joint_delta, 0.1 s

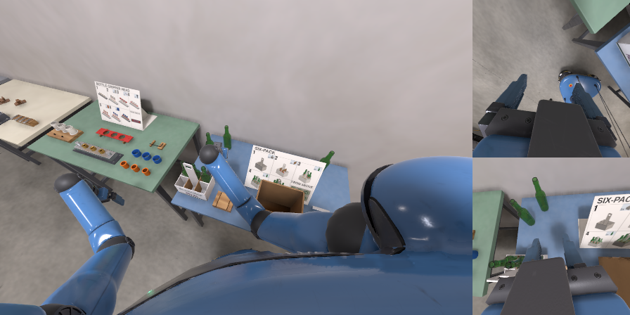R joints -26 17 103 -32 -90 43, 607 -90 359, 61 -29 -74, -43 -90 0, 44. L joints 31 27 78 0 -105 -31, 520 481 253, 0 0 -100, 0 -100 0, 94. Torso joints 831. Base. Head -16 54. Camera 101 -20 988, 57 -17 -80, -28 -96 0

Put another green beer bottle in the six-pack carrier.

R568472546536503445500 B500500500
